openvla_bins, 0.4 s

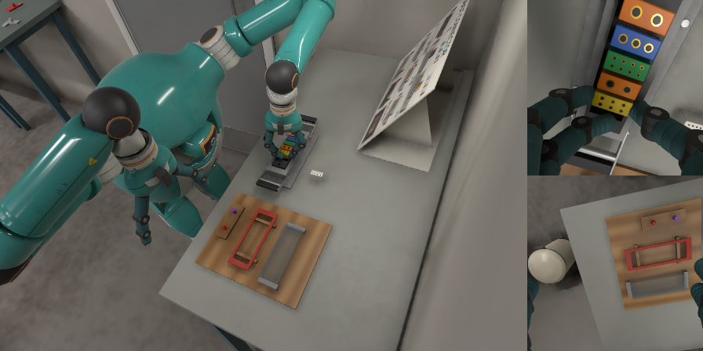R -166 58 665, 15 59 79, 58 -70 41, 126, tips 0 -75 146, 12 74 147, -12 74 147. L 56 -62 966, 7 66 75, 98 11 -19, 18, tips 0 20 146, 12 -24 148, -12 -6 143. Base. Camera 793, -15 -60 -79

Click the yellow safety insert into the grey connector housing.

128 128 128 128 128 128 255 128 128 128 128 128 128 128 128 128 128 128 128 128 128 128 78 128 139 127 128 119 127 128 112 130 128 128 128
